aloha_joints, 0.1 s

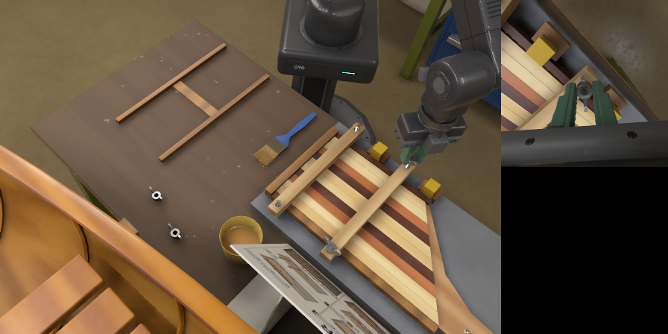R joints -29 36 91 0 54 -167, 502 168 88, 0 0 -100, -27 96 0, 18. Torso joints 448. Base. Camera 1040 -97 846, -52 -6 -85, -14 99 2
[-0.500, 0.620, 1.588, 0.001, 0.938, -2.916, 0.16, 0.448, 0.000, 0.000, 0.000]

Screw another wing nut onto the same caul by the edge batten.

[-0.500, 0.628, 1.592, 0.000, 0.926, -2.915, 0.00, 0.447, 0.000, 0.000, 0.000]
